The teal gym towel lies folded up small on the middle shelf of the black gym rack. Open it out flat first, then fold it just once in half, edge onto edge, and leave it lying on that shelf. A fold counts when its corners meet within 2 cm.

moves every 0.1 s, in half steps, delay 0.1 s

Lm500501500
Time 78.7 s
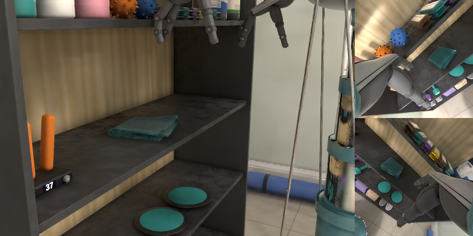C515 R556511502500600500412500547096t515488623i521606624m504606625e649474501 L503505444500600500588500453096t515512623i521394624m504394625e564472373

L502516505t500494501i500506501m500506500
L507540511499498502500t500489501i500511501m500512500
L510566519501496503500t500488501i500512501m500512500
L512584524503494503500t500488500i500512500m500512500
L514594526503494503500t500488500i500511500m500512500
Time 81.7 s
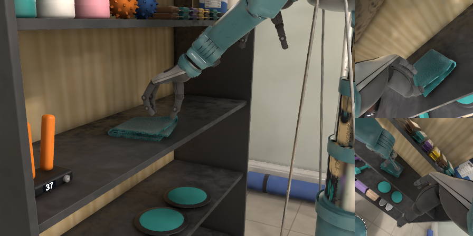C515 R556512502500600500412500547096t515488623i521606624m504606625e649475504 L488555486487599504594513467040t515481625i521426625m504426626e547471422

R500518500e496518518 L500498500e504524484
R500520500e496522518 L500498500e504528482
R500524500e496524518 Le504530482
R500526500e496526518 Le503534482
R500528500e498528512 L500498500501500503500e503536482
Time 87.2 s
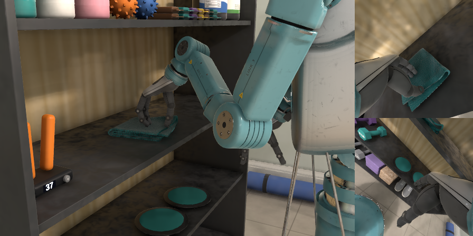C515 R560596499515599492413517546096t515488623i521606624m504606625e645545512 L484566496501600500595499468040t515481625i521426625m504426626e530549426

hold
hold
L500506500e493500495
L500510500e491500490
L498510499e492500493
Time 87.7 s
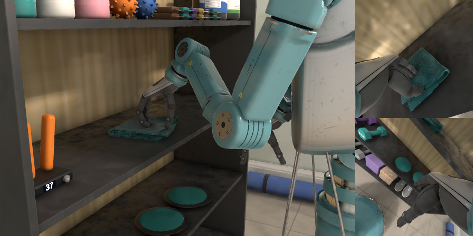C515 R560596499515599492413517546096t515488623i521606624m504606625e645545512 L484567496501600500595499468040t515481625i521426625m504426626e530549426

L500504500
hold
hold
L503504491500502500500
L508506479500506500500e490502469
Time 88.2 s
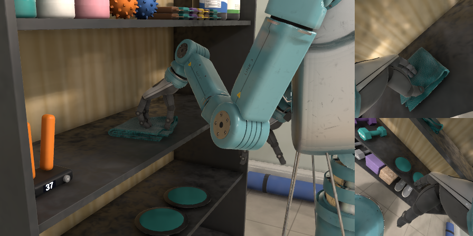C515 R560596499515599492413517546096t515488623i521606624m504606625e645545512 L484567496500600500595500468040t515480625i521426625m504426625e529549425

L515504461500512500500e474498437
L522504446498518499500m499500499e475498423
L522504446499518497500t500501499e492500429
L518504458499514497500e503502446
L510502474500508500500
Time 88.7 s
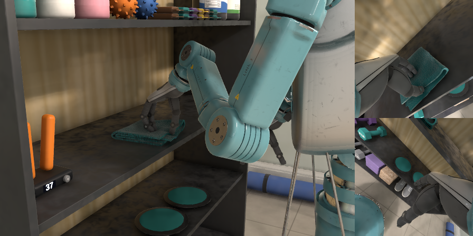C515 R560596499515599492413517546096t515488623i521606624m504606625e645545512 L488567485500600500590500456040t515480624i521425625m504426625e525549411

L506502485500506500500t499501500
L503504492t500498500i500502500
Lt500493499i500505499m500501500
L501502498t501489499i500507499m501503500
Li500507499
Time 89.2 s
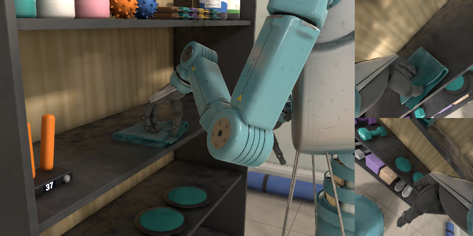C515 R560596499515599492413517546096t515488623i521606624m504606625e645545512 L489568483500600500588500453036t515477623i521427625m504426624e526549406

Lt500496500i500504500
Li500503500m500502500
L503492497501498503500i500502500
L507482492504498508500t500501500i500501500
L514484480505496510500
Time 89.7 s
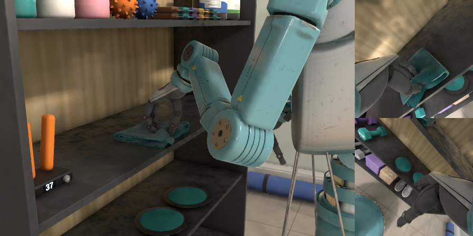C515 R560596499515599492413517546096t515488623i521606624m504606625e645545512 L489566482499600501589502454026t516472623i521432625m504429624e526549405

L518494468507494511500t500502501m500501501
L517510472505496508500t499506501i500496501m500498501
L509520486t499508501i500494501m500496501
L501518496
Li500497500
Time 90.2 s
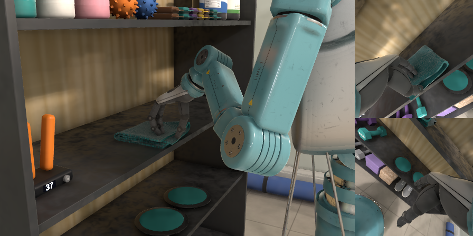C515 R560596499515599492413517546096t515488623i521606624m504606625e645545512 L493567477492600505589509456036t515479624i521428626m504427625e531550397

Li500498500
Li500498500m500498500
L497500501499500497500t501494500i500505500m500505500
L495498502498500495500
L492498504495500492500i500506500m500505500
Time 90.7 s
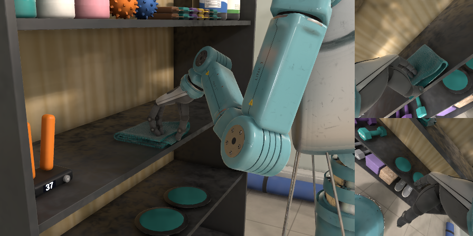C515 R560596499515599492413517546096t515488623i521606624m504606625e645545512 L492568477493600504590508456034t515478624i521429626m504428625e531550397

L492498504495500492500t500496500i500506500m500505500
L492500504495500490500t500496500i500506500m500505500
L492498504495500490500t500496500i500506500m500505500
L492498504495500492500t500496500i500506500m500505500
L494500504496500492500t500496500i500507500m500505500
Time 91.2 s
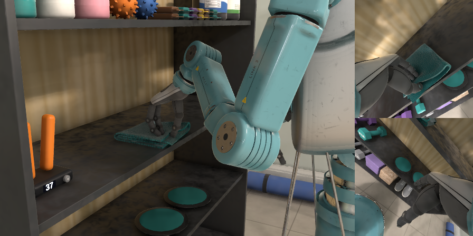C515 R560596499515599492413517546096t515488623i521606624m504606625e645545512 L490567478501600500590499456020t516472624i521437626m505436625e528549402

L494500504498500495500t500495500i500507500m500505500
L493500502t500495500i500507499m500505500
L493500502t499495500i500508499m500505500
L495502502t499495500i500507499m500505500
L495502502t500494500i500506499m499505500
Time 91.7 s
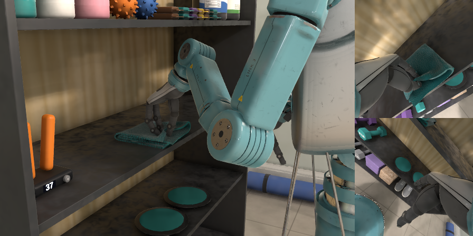C515 R560596499515599492413517546096t515488623i521606624m504606625e645545512 L489567478504600498590496456006t515466625i521446626m505444626e526549404

L495500502t500493500i500506499m499506500
L495500502t500495499i500506498m500506499
Lt500497498m500507499
Lt502478493i498512496m501506497
Lt504462484i497520490m501510494
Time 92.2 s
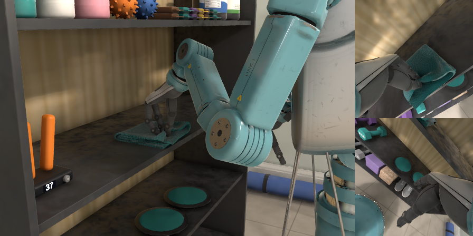C515 R560596499515599492413517546096t515488623i521606624m504606625e645545512 L488567479504600498590496456001t515467626i522451625m504451626e525548405

L499492502503500503500t506452475i496527484m501513491
L497478503505500510500
L495466502507500515500
L492458504510500519500
L492460504508500518500
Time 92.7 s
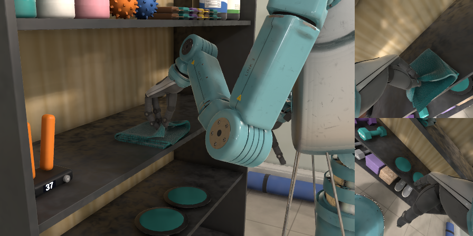C515 R560596499515599492413517546096t515488623i521606624m504606625e645545512 L487562480496600502590505456000t515462625i522448626m506449626e525548405

L493466502507500515500
L496476500505500510500
L497488501502500505500
L499498502
hold
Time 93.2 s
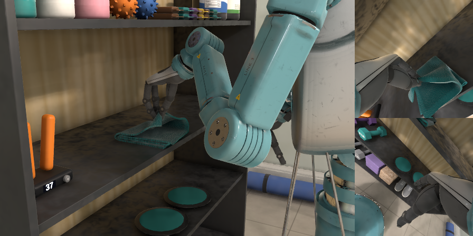C515 R560596499515599492413517546096t515488623i521606624m504606625e645545512 L485555480486599507589516457000t515462625i522448626m506449626e524548404

hold
L489488507506500513500
L478474513512500524500
L468470516514500531500
L463474520514502531500e489494483
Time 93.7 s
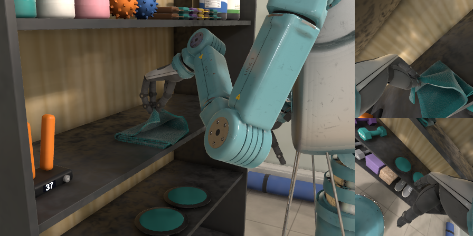C515 R560596499515599492413517546096t515488623i521606624m504606625e645545512 L482552482475596512586528458000t515462625i522448626m506449626e524548403

L445480529513502528500e479490492
L426486539513502522500e473488509
L418500544508502514500e468486524
L418514544503502503500e462484533
L418524542498502495500
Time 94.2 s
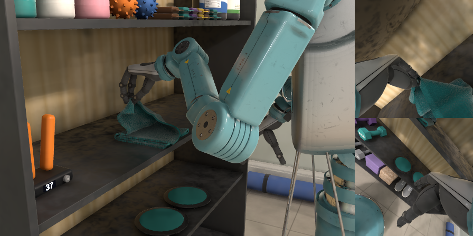C515 R560596499515599492413517546096t515488623i521606624m504606625e645545512 L464549492458588521579547460000t515462625i522448626m506449626e519545404

L423532540495502490500
L436534534495502490500
L447534529496502492500
L452536525496502492500
L457538523496500492500
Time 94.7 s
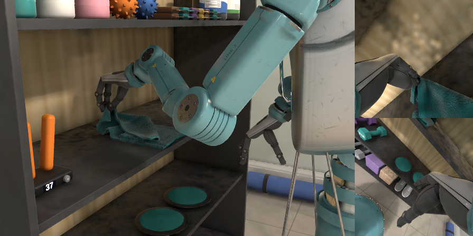C515 R560596499515599492413517546096t515488623i521606624m504606625e645545512 L447557501465592518581540457000t515462625i522448626m506449626e510541414

L463534518496500492500
L470528517498502493500
L481516510
hold
L500500500
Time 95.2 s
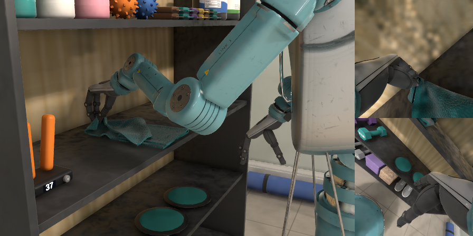C515 R560596499515599492413517546096t515488623i521606624m504606625e645545512 L439564505470594516583534456000t515462625i522448626m506449626e507537421

hold
hold
L500496500t504464481i497524488m499509493
L500494500499500502500t501488494i499503497m499494498
L500492500t500513499i500483500m499479500
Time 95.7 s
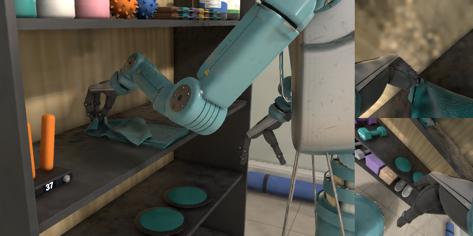C515 R560596499515599492413517546096t515488623i521606624m504606625e645545512 L440564505470594517583535456000t515462625i522448626m504449625e507537421

L500492500501500503500t500520500i500479500m500483500
L500490500t501523500i499478498m500483500
L501490498501500503500t500512500i500490499m500492500
L503490499t500503500i500498500
L503490497
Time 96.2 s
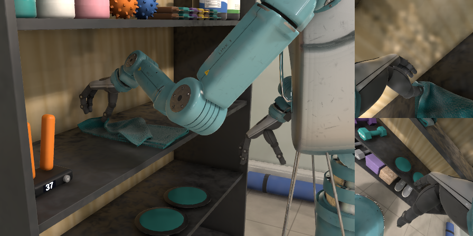C515 R560596499515599492413517546096t515488623i521606624m504606625e645545512 L439561505468593517582537456042t515482624i521424625m504426625e507537421

L509486488
L519480477499500497500t500499500e495500475
L535484457496502494500
L551492438495506492500
L563498423495508490500
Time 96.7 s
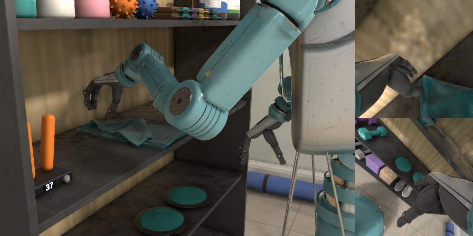C515 R560596499515599492413517546096t515488623i521606624m504606625e645545512 L445557498470594516582534454041t515481624i521426626m504425625e506538415

L567502418493508489500m500501500
L567502416493508489500
L569502417493508489500e521492410
L569500417493508489500
L567502418493508489500
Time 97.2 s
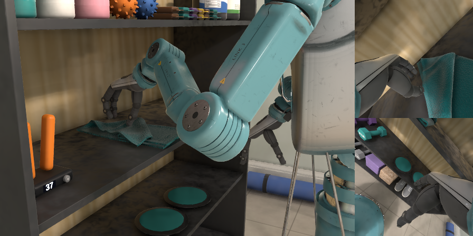C515 R560596499515599492413517546096t515488623i521606624m504606625e645545512 L463557477480597513581524447040t515481624i521426626m504426625e512540393

L555502433495508492500
L539502453496506494500
L523500472498502495500
L512500485497500497500
L505500493
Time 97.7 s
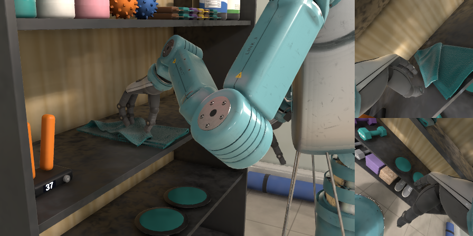C515 R560596499515599492413517546096t515488623i521606624m504606625e645545512 L474558463486598511580518442040t515481624i521426626m504426625e517535376

hold
hold
L495520513496512494500
L489538524492522488500
L489542524492518488500
